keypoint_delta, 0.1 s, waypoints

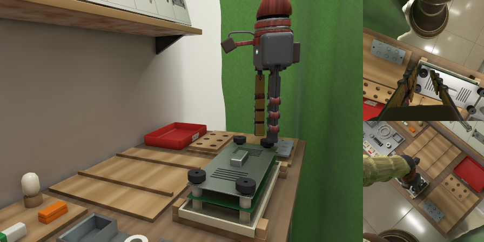R 170 136 498, 1 100 0, -7 0 -100, 38. Camera 1056, -1 22 97, 100 3 0

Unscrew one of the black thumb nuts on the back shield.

R499509501499500499499500499
